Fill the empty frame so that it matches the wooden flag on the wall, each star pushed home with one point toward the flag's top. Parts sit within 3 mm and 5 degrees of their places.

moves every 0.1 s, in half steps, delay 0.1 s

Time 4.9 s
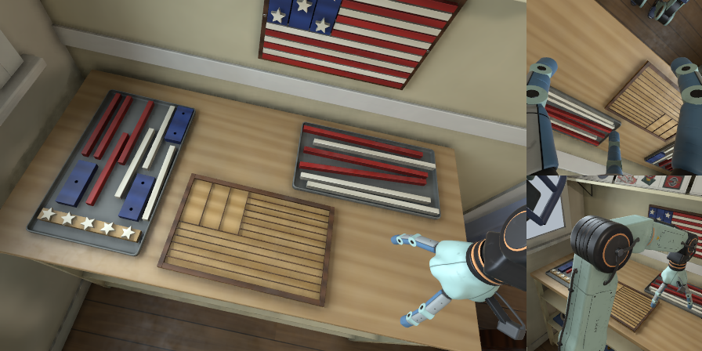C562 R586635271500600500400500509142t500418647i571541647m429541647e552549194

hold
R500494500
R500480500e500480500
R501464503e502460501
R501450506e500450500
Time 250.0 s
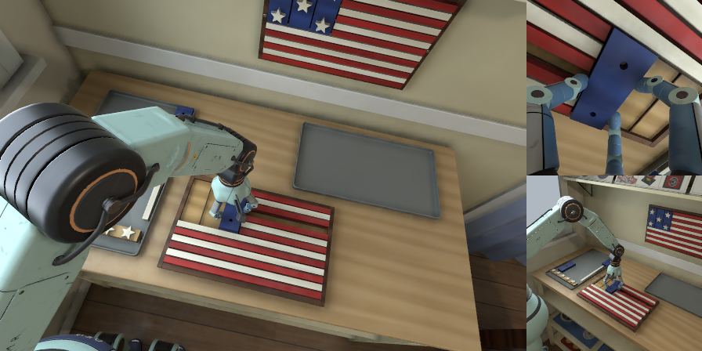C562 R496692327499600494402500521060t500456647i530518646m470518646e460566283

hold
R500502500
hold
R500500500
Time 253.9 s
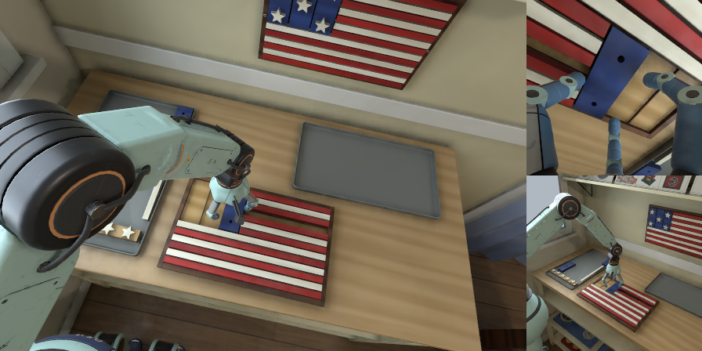C562 R493686328500600500402500522081t500451646i541524646m458524646e457560280

R430476511
R416494514
R410502516
R408504515
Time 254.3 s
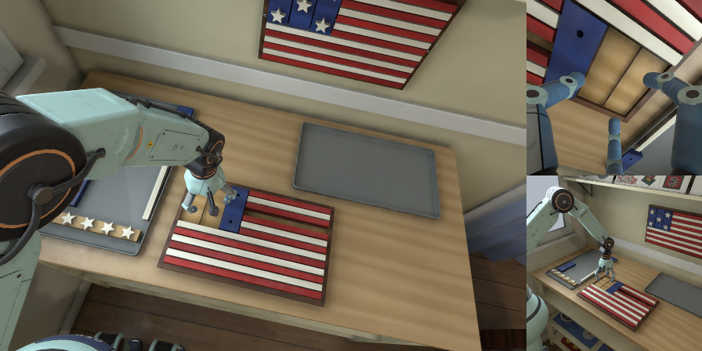C562 R479684330501600500402501521081t500451646i541524646m458524646e450556280

R407504513
R407504510
R411504510
R411502510
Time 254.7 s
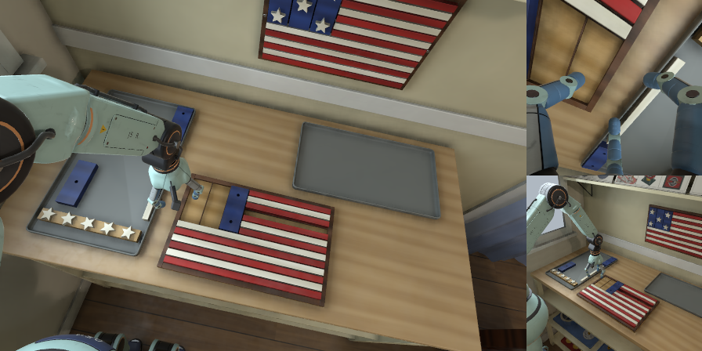C562 R456685333501600500402501521081t500451646i541524646m458524646e437553283

R408502511
R406502514
R406502514
R406502514501498503500
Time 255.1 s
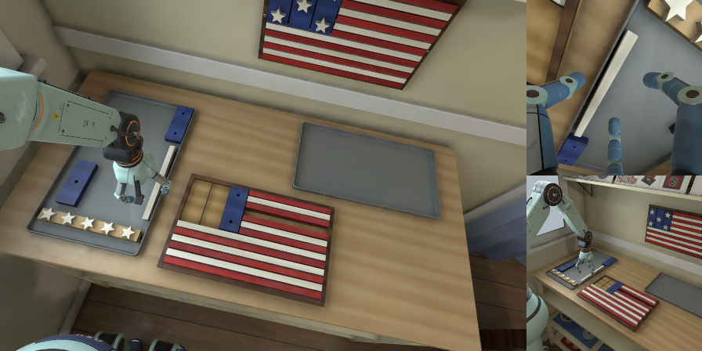C562 R435685336501600500402501522081t500451646i541524646m458524646e427552285

R407504513
R410504512
R406502514
R403502515
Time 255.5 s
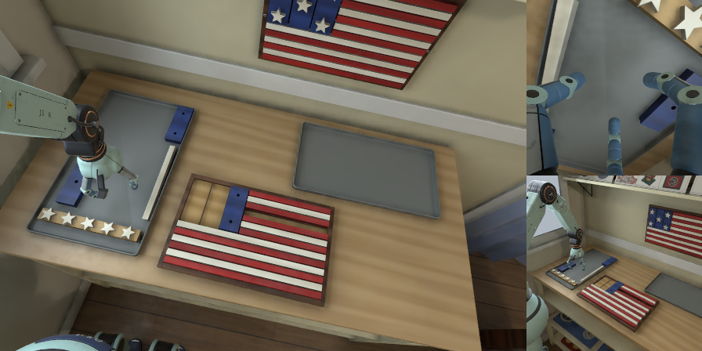C562 R415686339500600500402500521081t500451646i541524646m458524646e416553287

R403502515
R407506513
R416520511
R430530508
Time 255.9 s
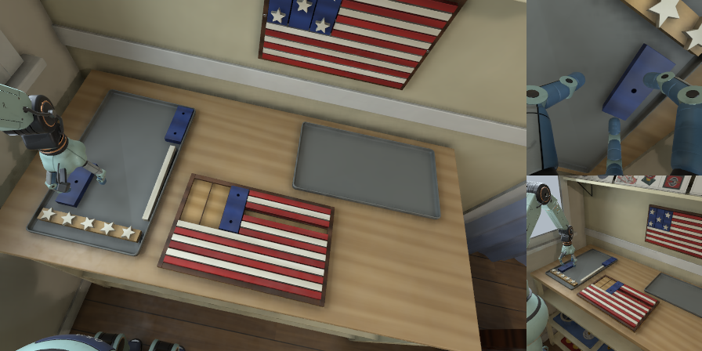C562 R395688342500600500402500521081t500451646i541524646m458524646e405557289

R457526507
R481514504
R494506501
hold
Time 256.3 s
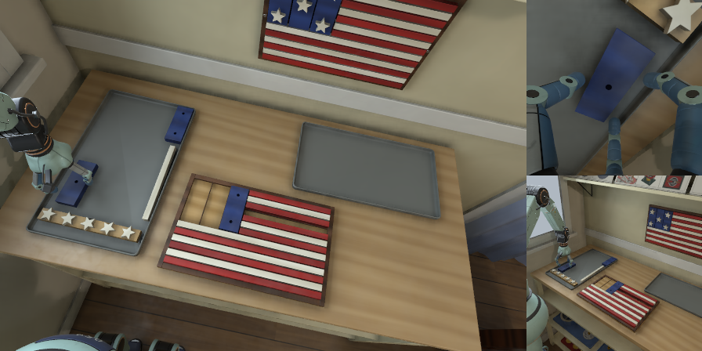C562 R388691343500600500402500521081t500451646i541524646m458524646e402560291

R500500500
hold
R500502500
R498504499
R498508499
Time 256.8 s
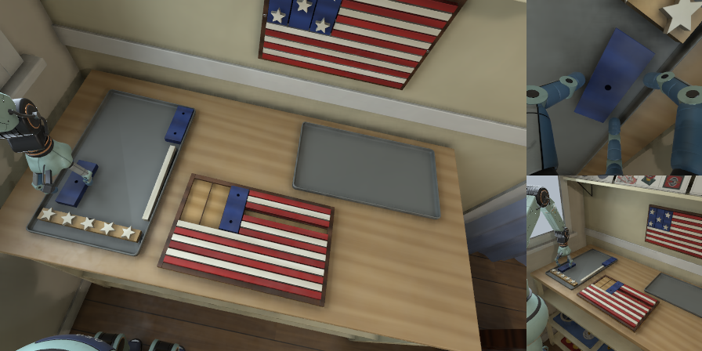C562 R388692343500600500402500521081t500451646i541524646m458524646e402560291

R498510499
R497510501
R498510499
R501510498
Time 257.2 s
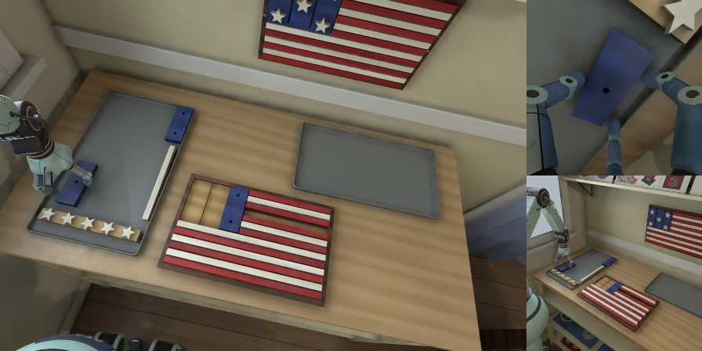C562 R388694343500600500402500521081t500451646i541524646m458524646e401562292

R501508498
R500504500
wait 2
Rt500510500i496497500m504497500
hold
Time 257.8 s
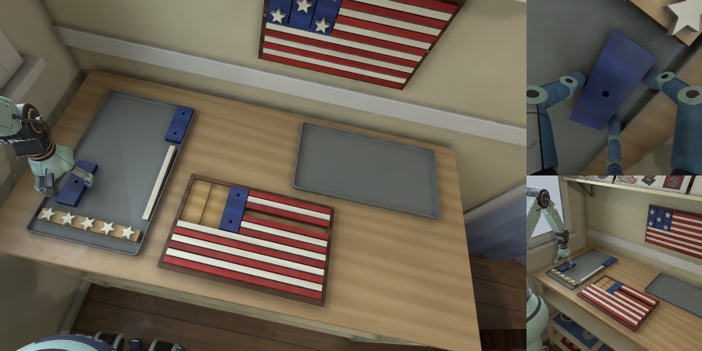C562 R388695343500600500402500521081t500451646i541524646m458524646e401562293

Rt500505500i496497500m504497500
Rt500499500i500500501m504498500
Ri501500500
Rt500503500i497498500
Rt500511498i488493497m509494498
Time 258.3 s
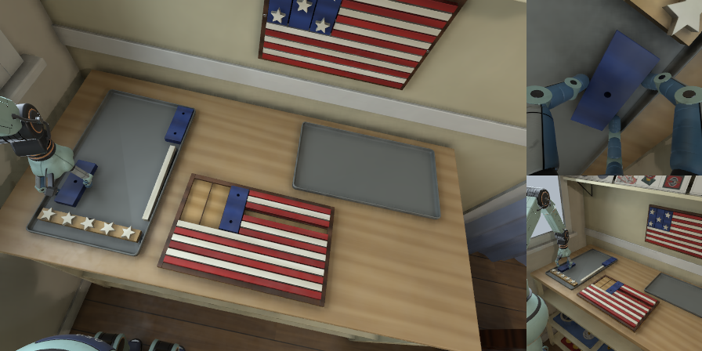C562 R388695343500600500402500521071t500457647i539523647m463522646e401562293

Rt500517496i480488495m517489496
Rt500519495i481487494m518487494
R500496500t500522495i486487496m515486495
R500490500t500519495i496488498m505487497
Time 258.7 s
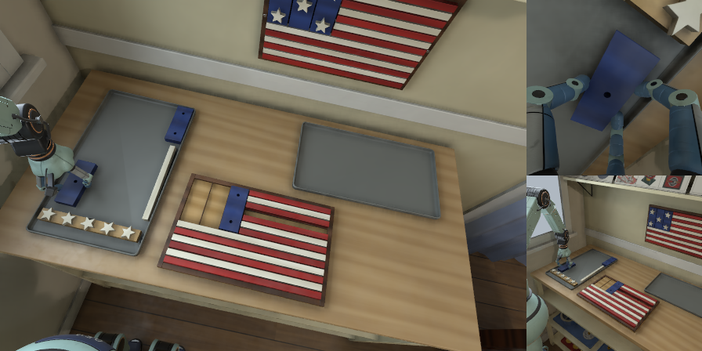C562 R388695343500600500402500521052t500459646i523520644m476520644e401562293

R500486500t500515497i506490501m495490500
R500484500t500512498i509492501m491492501
R503480499t500510498i509495501m490495501
R506472502t500508499i508497501m492497502
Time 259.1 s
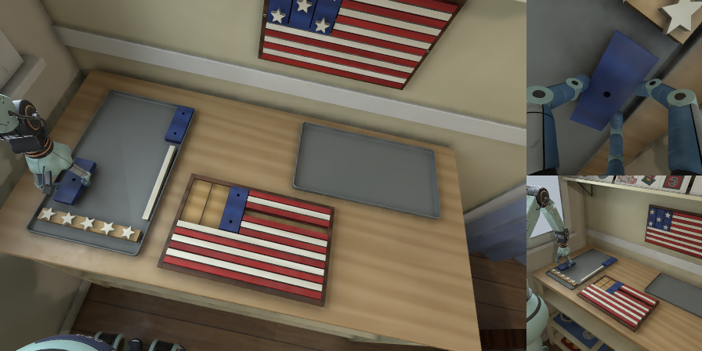C562 R388692343500600500402500521057t500458647i528519645m472519645e401561292

R505476503
R503488502t500513497i500493499m501493499
Rt500517496i493489497m508489497
Rt500518496i491488497m510487496
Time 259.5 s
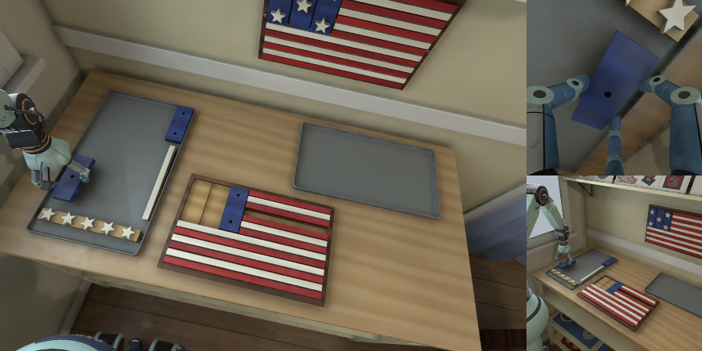C562 R389688343500600500402500521062t500459647i532520646m468520646e402558290

Rt500515496i493489497m508488497
R508496498i495490498m506489498
R525490495t500513497i500491499m500491499
R546486492t500512498i502493500m498493500
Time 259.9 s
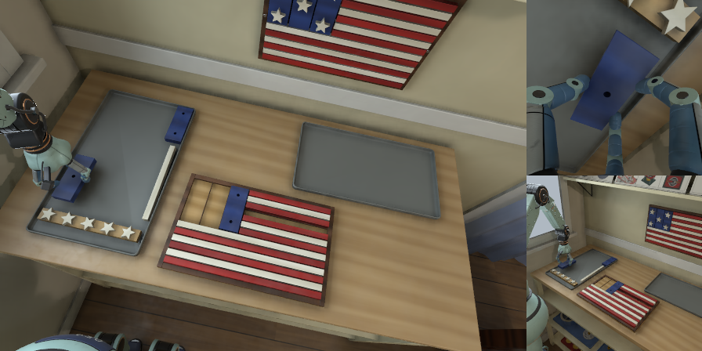C562 R390688343500600500402500521058t500458647i530519646m471519646e403558289

R565486493t500511498i502494500m497494500
R578490492499500497500t500510498m497495499
R580494491499500494500i502495499m497496499
R580498489497500493500t500509499i502496500
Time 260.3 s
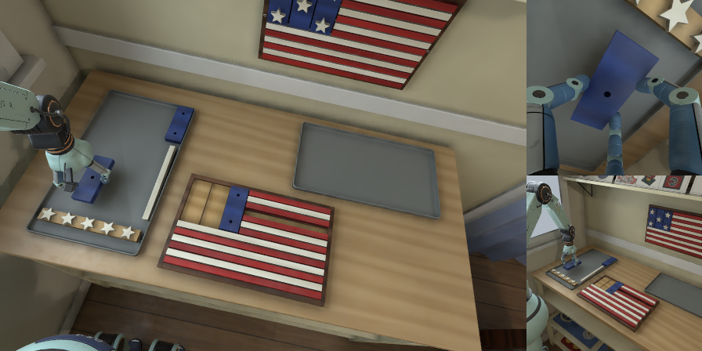C562 R407685341501600500402501521060t500458647i531519646m469519646e412554287

R582500490496500492500t500511498i501494500m499494500
R582500490496500492500t500516496i498491499m503491499
R579498490496500492500t500515496
R579498490497500493500t500513497i499491498m501491498
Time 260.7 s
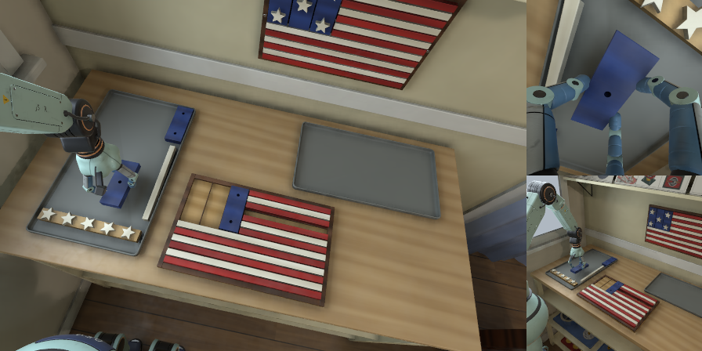C562 R423685338505600497402506520060t500459647i531519646m469519646e418554287

R580500491497500493500t500511498i500492499m500492499
R582502490497500493500i501493499m499493499
R583502488496500492500
R584502486496500492500m500493499
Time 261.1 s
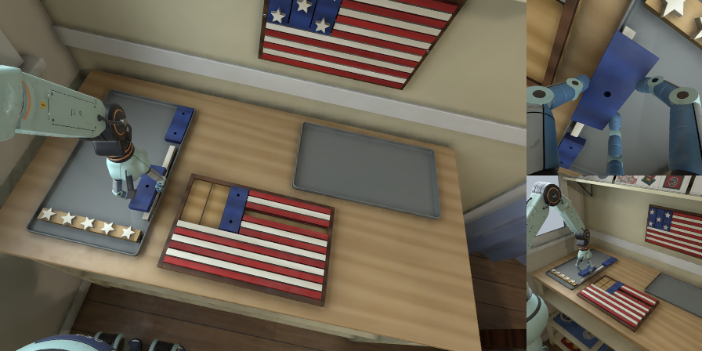C562 R443685336510599495403511520060t500458647i531519646m469519646e428554286

R583502488498500492500i500493499m500492499
R583500488498500492500t500512497i500492499
R582500490496500492500m501492499
R580500489496500492500t500513497
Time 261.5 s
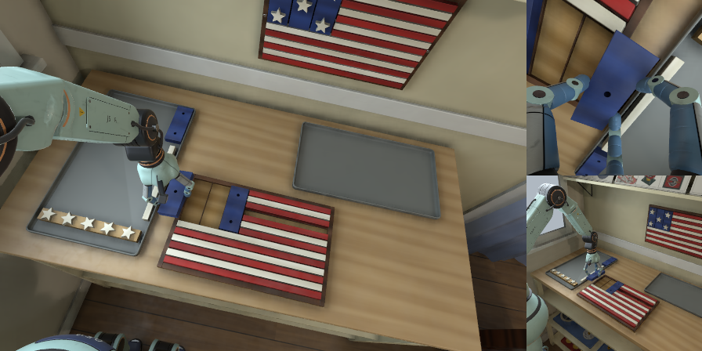C562 R462685333515599492403516520060t500458647i531519646m469519646e436556286

R580500489497500493500i499492499m501491499
R577504489497500493500t500514497i498491499m502490499
R573512491
R557514495499500497500
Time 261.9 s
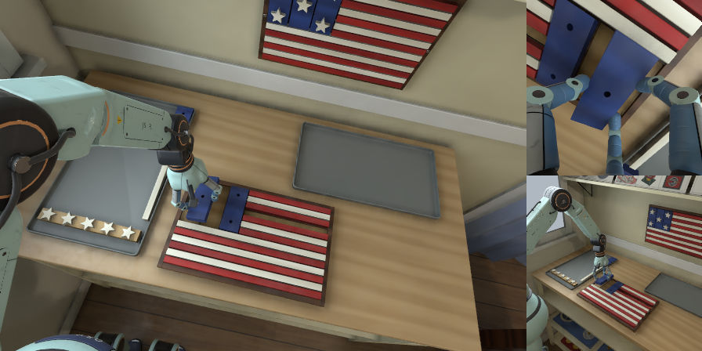C562 R477686331519598490404520519060t500458647i531519646m469519646e442557286

R531512497
R511508498499500497500t500513498i500492499m501492499
Ri500493499m500493499
R500500500t500512498i501494499
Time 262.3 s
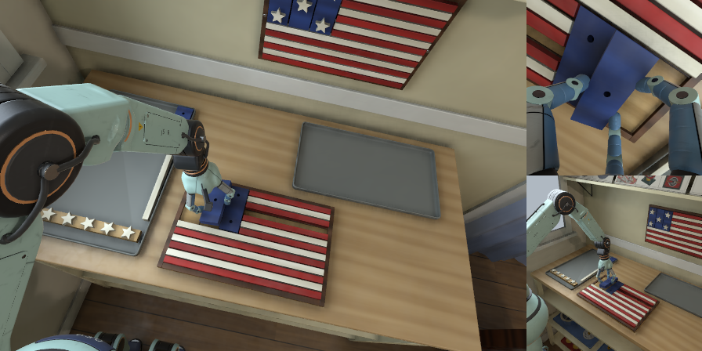C562 R483688330520598490404521519060t500458647i531519646m469519646e446560286

Rm499494499
Rt500511497i501495499
R497502501501500498500t500511498
R493504500501498498500t500512497i500493499m501493499
R491506499503498499500t500515497i498491499m503491499
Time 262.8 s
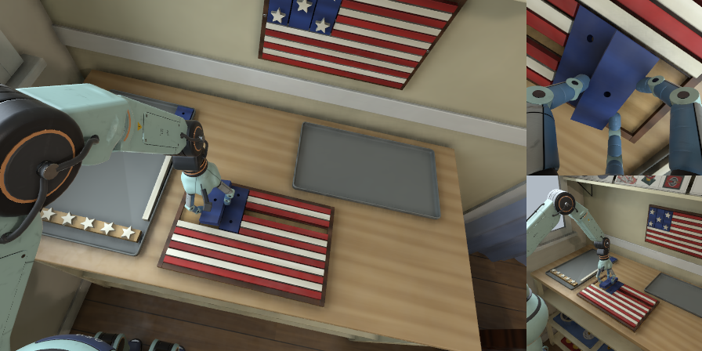C562 R483689330521597490404522519061t500458647i531519646m469519646e446560287

R496510499504500498500
R498510499m503490498
R497510501t500514497i499491499m502491499
R498508499t500513497i500492499m501492499
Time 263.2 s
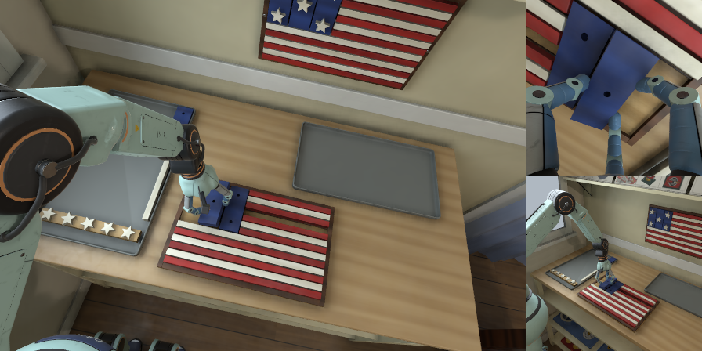C562 R482691330522597492405523519060t500458647i531519646m469519646e445561287

R500506500i500493499m500493499
R500504500t500512497
Ri501494499m500494499
hold
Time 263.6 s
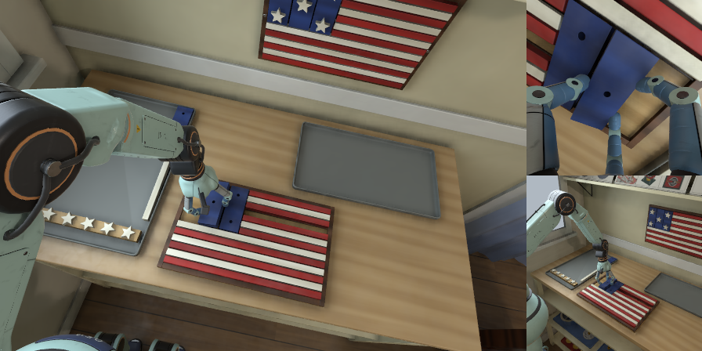C562 R482692330522597492405523519060t500458647i531519646m469519646e446562288

Rt500513497i500493499m501492499
Rt500515497i498491499m503491498
Rt500516496i497490498m504490497
R500500500501498498500m504490498
Ri498490498m503490498
R498502499504500498500t500515497
R498502499504500498500
